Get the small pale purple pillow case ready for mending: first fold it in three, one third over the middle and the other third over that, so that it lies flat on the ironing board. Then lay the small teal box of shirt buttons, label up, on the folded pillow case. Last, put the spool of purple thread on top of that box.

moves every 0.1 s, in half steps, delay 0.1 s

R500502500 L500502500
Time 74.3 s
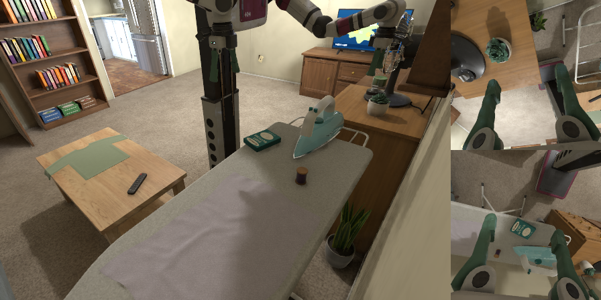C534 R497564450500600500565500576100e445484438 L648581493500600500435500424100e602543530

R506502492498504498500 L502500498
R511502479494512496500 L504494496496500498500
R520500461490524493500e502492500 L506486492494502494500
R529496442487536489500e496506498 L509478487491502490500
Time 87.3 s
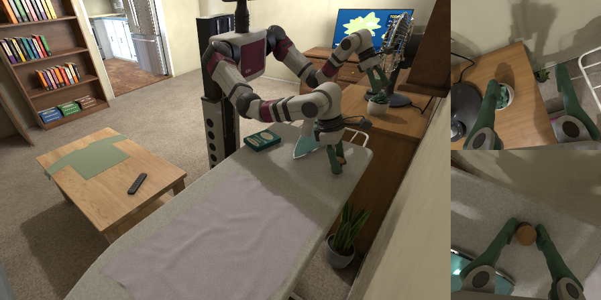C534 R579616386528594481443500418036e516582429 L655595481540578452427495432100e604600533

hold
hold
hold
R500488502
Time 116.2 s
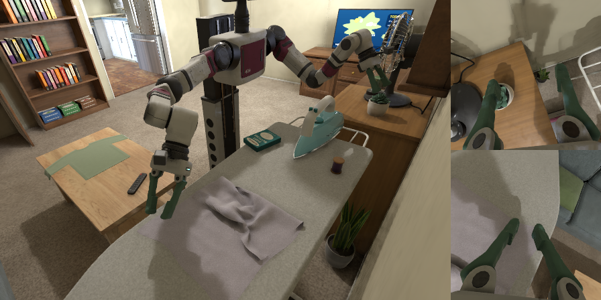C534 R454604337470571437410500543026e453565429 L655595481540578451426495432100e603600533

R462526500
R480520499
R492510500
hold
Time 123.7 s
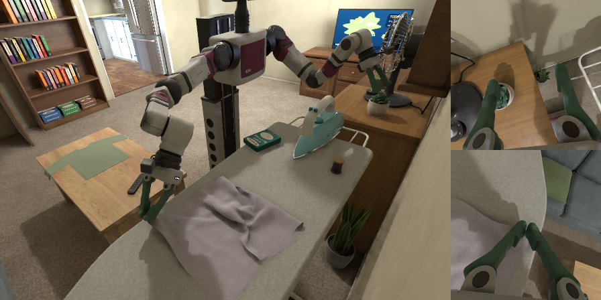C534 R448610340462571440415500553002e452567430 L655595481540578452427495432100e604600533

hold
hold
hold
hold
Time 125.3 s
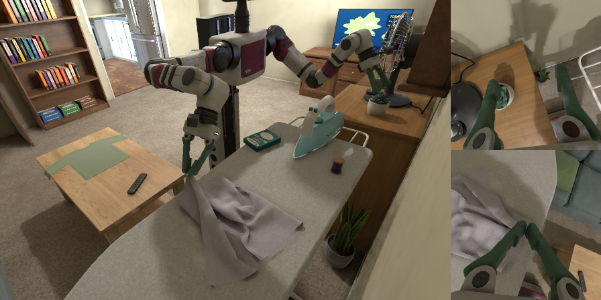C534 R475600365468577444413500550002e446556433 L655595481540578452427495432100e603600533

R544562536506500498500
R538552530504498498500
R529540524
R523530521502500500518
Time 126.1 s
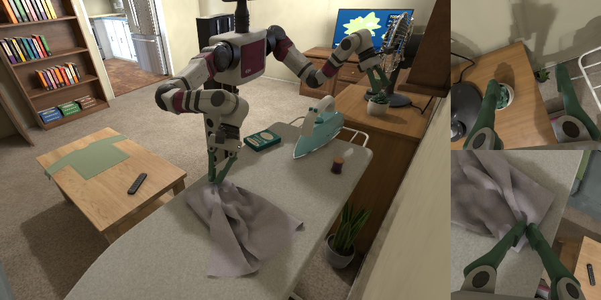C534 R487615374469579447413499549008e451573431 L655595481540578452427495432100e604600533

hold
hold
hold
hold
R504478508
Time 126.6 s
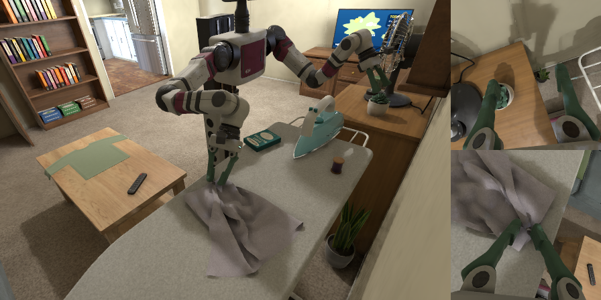C534 R487615375469579447413499549020e451574431 L655595481540578452427495432100e604600533

R509454512498498500500
R510452491494492500500
R510464459488486503500
R508480417482478505500
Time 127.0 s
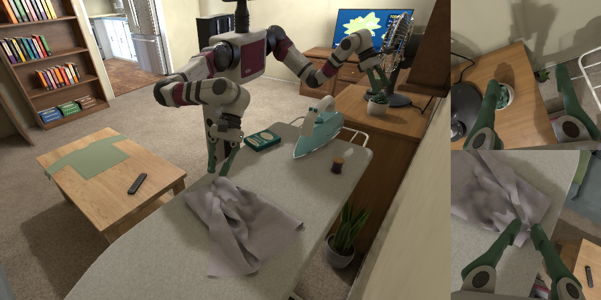C534 R489607373472577443411501545020e450568431 L655595481540578451427495432100e604600533

R506492384476468505500
R505496370472464505500
R503494370470464508500
R505494372468464508500
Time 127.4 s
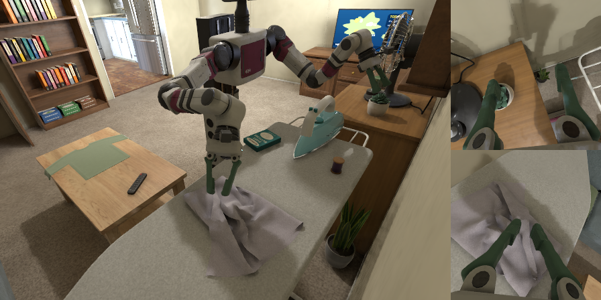C534 R490604344486563423402502520020e456573429 L655595481540578452427495432100e604600533

R505494376470466506500
R504502394474472505500
R504510418480478505500
R501520446486488503500
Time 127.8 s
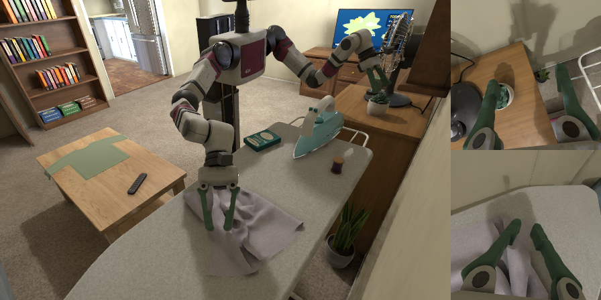C534 R492604321501548413400500499020e468576425 L655595481540578452427495432100e603600533

R500528470
R501534488
R500536498
R500538500
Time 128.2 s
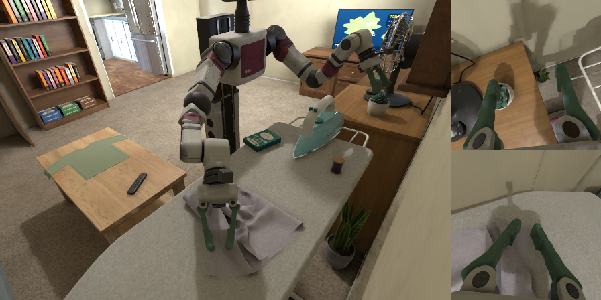C534 R492609317503546411400500497020e474577423 L655595481540578452427495432100e603600533

R500536500
R500534500
R500530500
R500518500
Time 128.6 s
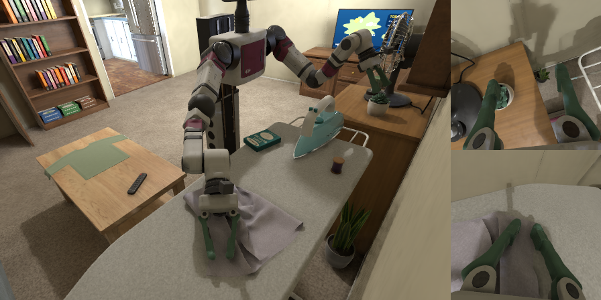C534 R492617317502545411400500497020e478580423 L655595481540578452427495432100e604600533

R502512504
R506512508
R509512518
R511512523
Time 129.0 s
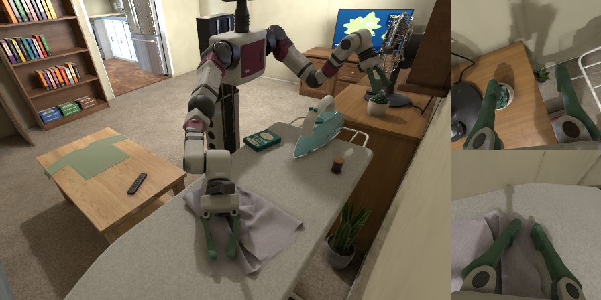C534 R493617318503544410400500497020e477581424 L655595481540578451426495432100e603600533

R509512524
R509512524
R509508522504500500506
R505494512
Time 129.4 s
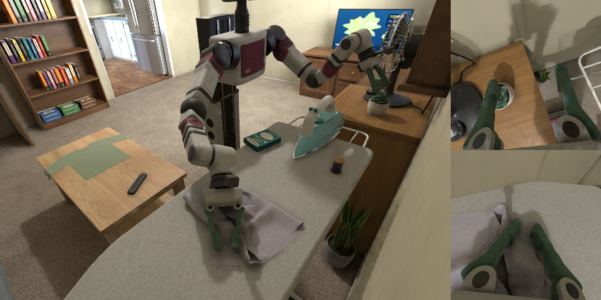C534 R495617323503544410400500497020e470584426 L655595481540578451427495432100e604600533

R500478502
R492468492506502500500
R483468485510504499500
R481478483512504499500
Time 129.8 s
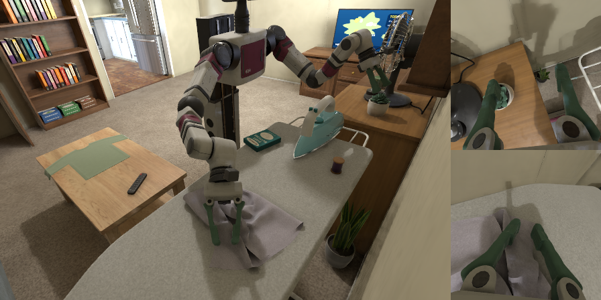C534 R494611322501549413400500498026e469580425 L655595481540578452427495432100e604600533

R483484483510504499500
hold
R498500498
hold
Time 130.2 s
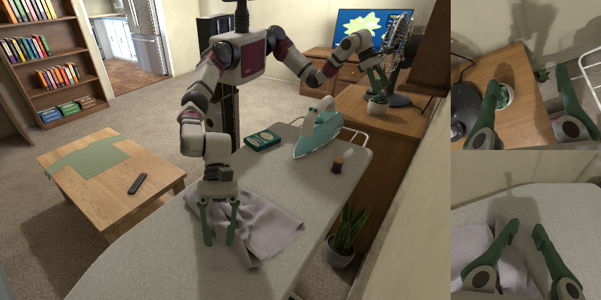C534 R491609320500553415400500500026e472576423 L655595481540578452427495432100e603600533

R500502500500500500500
hold
hold
R492514494
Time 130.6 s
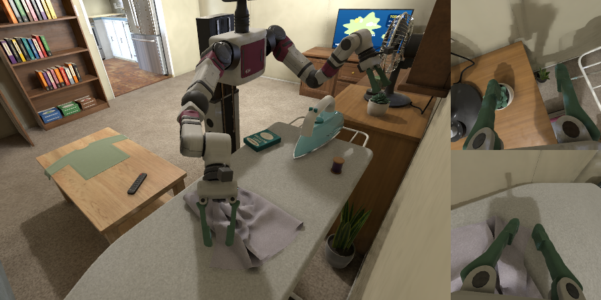C534 R491609319500553415400500500026e473576423 L655595481540578452427495432100e603600533

R483528489
R485532489
R494532492
R498530498
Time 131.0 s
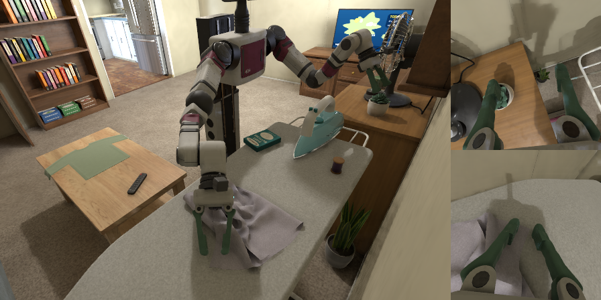C534 R489614318500553415400500500026e476576422 L655595481540578452427495432100e603600533

R500524500500500500488
R506514500
R512510499
R510510497
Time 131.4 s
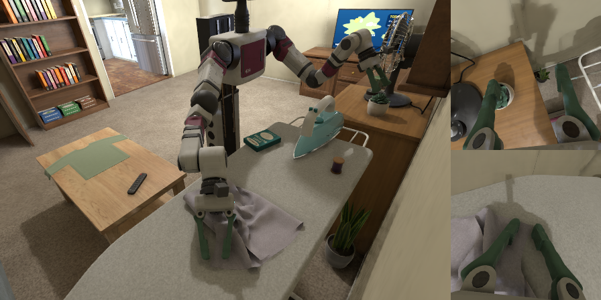C534 R490617317500553415400501500017e481576422 L655595481540578451427495432100e603600533

R504510500
hold
R500510500502500502493
R500510500502500502493
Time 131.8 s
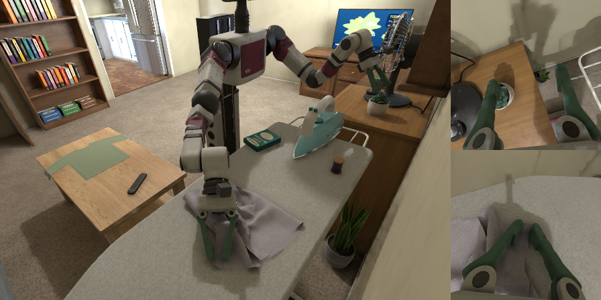C534 R491617317500553415400501500013e481576422 L655595481540578451427495432100e603600533

R498510500502500500495
hold
R496508500
hold
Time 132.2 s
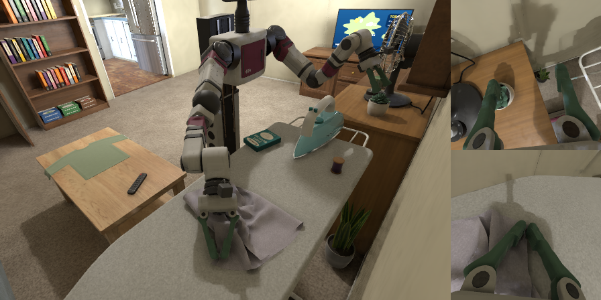C534 R491617317501553415400501500003e482576422 L655595481540578451427495432100e603600533

R498508500500500502500
hold
hold
hold
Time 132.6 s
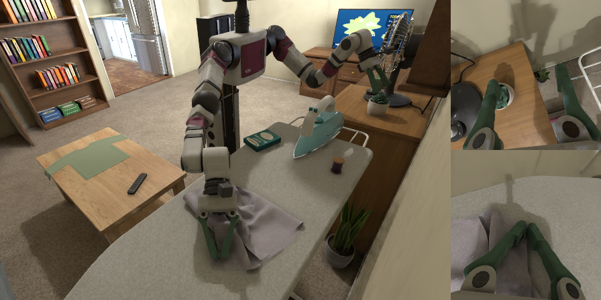C534 R491617317500552415400500500002e481576422 L655595481539578451426495432100e603600533

hold
hold
hold
hold
hold
R498508500
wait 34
R498506500
R502494502
R508478504
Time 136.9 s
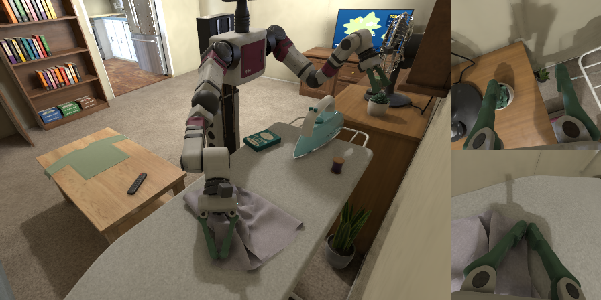C534 R491617317500553415400500500002e481576422 L655595481540578452427495432100e604600533

R512464505
R512462507
R508478506 L500502502
hold
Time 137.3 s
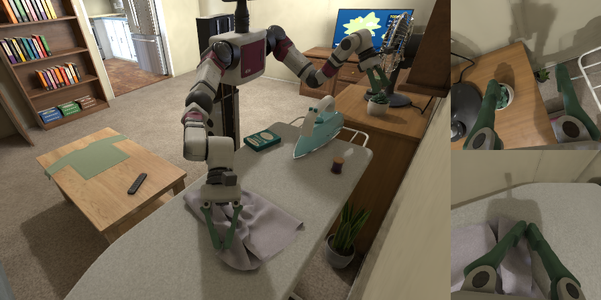C534 R493610319500553415400500500002e476576423 L655595481540578452427495432100e604600533

hold
hold
hold
hold
R502500502
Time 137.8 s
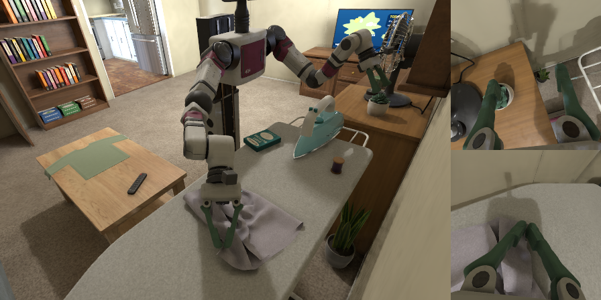C534 R493610319500553415400500500002e476576423 L655595481540578452427495432100e603600533

hold
R500502500
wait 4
R502500500
R516486505500496500500
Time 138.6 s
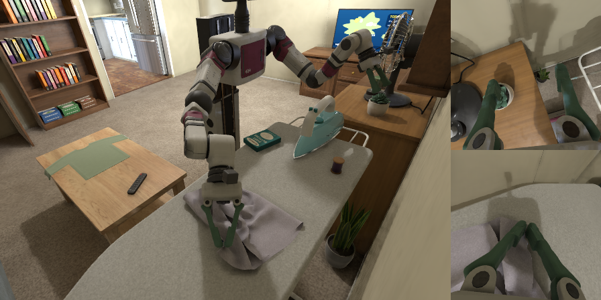C534 R494610319500553415400500500002e476576423 L655595481540578452427495432100e603600533

R533470510500492500500
R547456514500490500500
R559448517500488500500
R561454519500486500500
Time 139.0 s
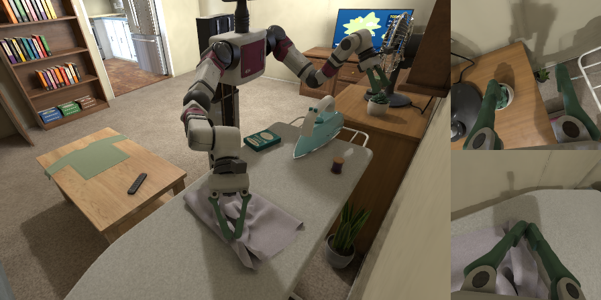C534 R500603321504553415400500495002e474576423 L654595481540578452427495432100e603600533

R559470521502484500500
R557496525502484500500
R556520527500484500500
R554542527500484498500
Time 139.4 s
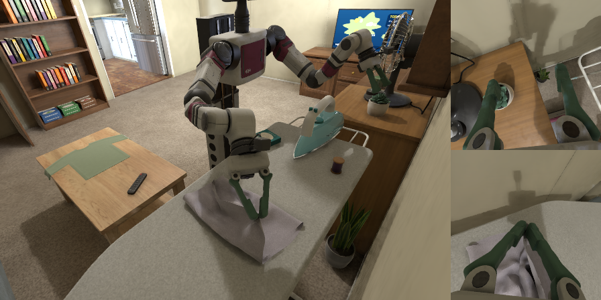C534 R515597327515553417402500482002e475577423 L655595481540578452427495432100e603600533

R552556529500484498500
R546556528500486500500
R539550524500490500500
R533538518500494500500
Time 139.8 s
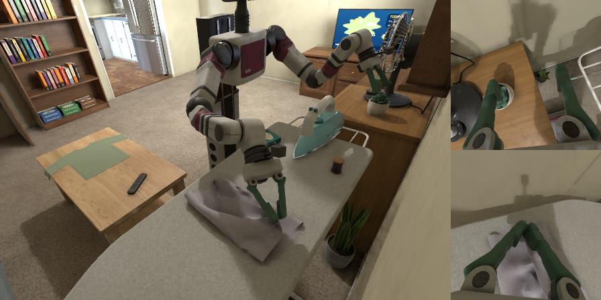C534 R525607332523553418404500473002e476583425 L655595481540578452427495432100e603600533

R525530515500498500518
R523524511
R520520509
R512510505
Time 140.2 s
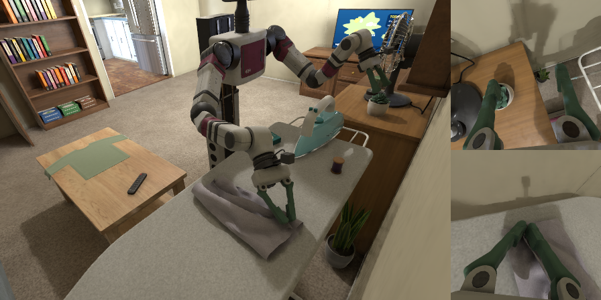C534 R532614336525553419405500470002e479589426 L655595481540578452427495432100e603600533

hold
hold
R498502500
hold
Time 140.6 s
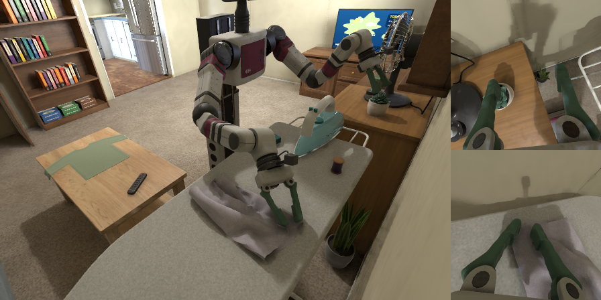C534 R533615336525553419405500470020e479589426 L655595481540578452427495432100e603600533

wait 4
R498502500
hold
hold
hold
R497484512
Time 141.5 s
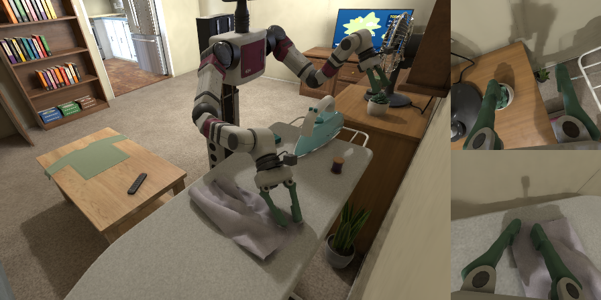C534 R532615336525553419405500470020e479589426 L655595481540578452427495432100e603600533

R491466524
R488460533
R482460539504498500500
R471468550514498503500
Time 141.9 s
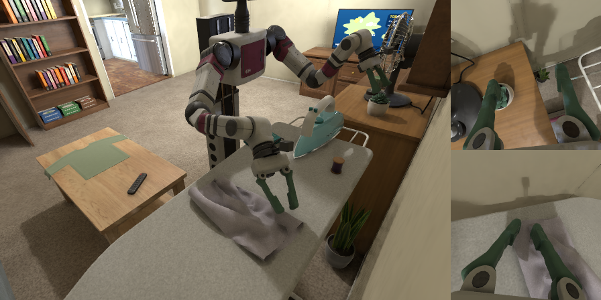C534 R530606343526553419405500470020e471586427 L655595481540578452427495432100e603600533

R461476560522498507500
R455482566526498509500
R452484569529498511500
R453486567526498509500
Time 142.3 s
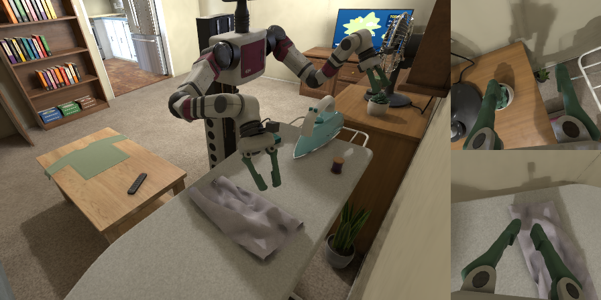C534 R520601357523568431405500468020e458575428 L655595481539578452426495432100e603600533

R459490558524498507500
R468494544520500505500
R478496529514500505500
R489498517
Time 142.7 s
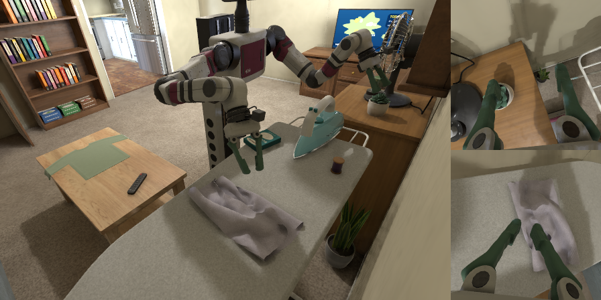C534 R513599366520577440405500468020e452566430 L654595481540578451427495432100e603600533

hold
R500502500502500500500
hold
hold
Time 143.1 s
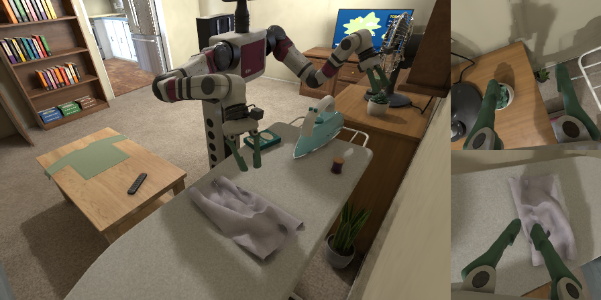C534 R512599367520579442405500468020e451564430 L655595481540578452427495432100e603600533

hold
R482512499510494505506
R462522496520488509500
R454528492525484511500
R450528493525484513500
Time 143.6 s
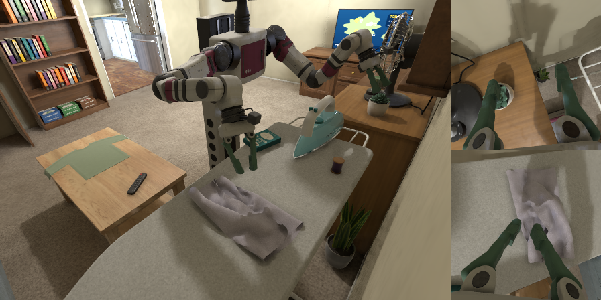C534 R508601367519584449407499463020e450564430 L655595481539578452427495432100e603600533

R448528493527484513500
R450528495527484513500
R460528496523486511500
R470530498517490509500
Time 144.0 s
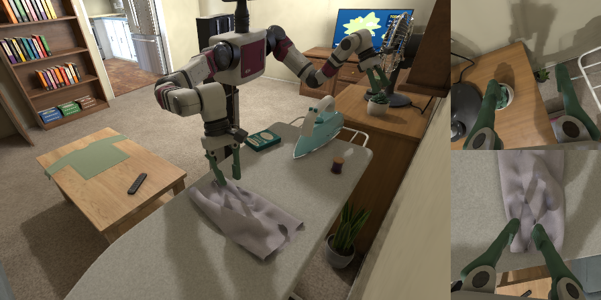C534 R495608365516595472413500450026e454567428 L655595481540578451426495432100e603600533

R484532499508494506500
R494532500
R498530500
R500528502500500500488
